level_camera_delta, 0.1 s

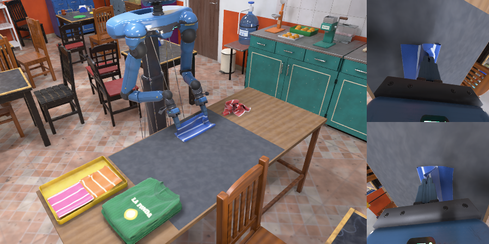R -73 1093 1583, 30 87 -39, -53 50 69, 3. L 125 1102 1744, 31 86 -40, 53 -50 -69, 3. Base. Camera 1981, -2 56 83, 100 3 0

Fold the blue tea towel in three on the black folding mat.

R510479488501500501499 L508480489501500501497 B500500500
